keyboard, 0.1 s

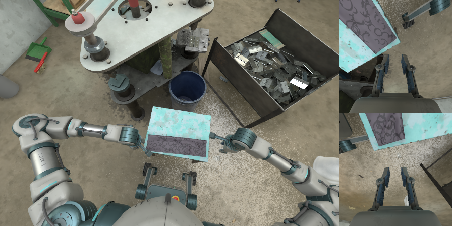R 278 744 94, 0 100 -2, 33 2 94, 29. L -164 776 114, 0 100 0, -68 0 -74, 31. Base. Head 10 69. Camera 1350, 0 93 36, 100 0 0

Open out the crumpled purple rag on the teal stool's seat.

L> d8 f10 s4 e3
